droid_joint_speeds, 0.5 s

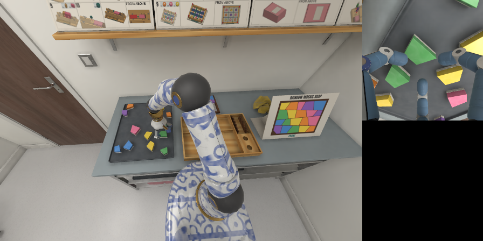R joints -29 34 6 106 -8 39 -61, 445 249 73, 3 -1 -100, -19 98 -1, 49, tips 0 -33 133, 29 17 133, -28 16 133. Torso joints 587. Base. Camera 14 147 744, 61 -4 -79, -6 -100 0

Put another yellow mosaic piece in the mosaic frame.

[-0.46, 0.04, -0.10, 0.05, 0.12, -0.08, 0.63, 0.66, 0.000, 0.000, 0.000, 0.000, 0.000, 0.000, 0.000, 0.000, 0.000, 0.000, 0.000, 0.000, 0.000]
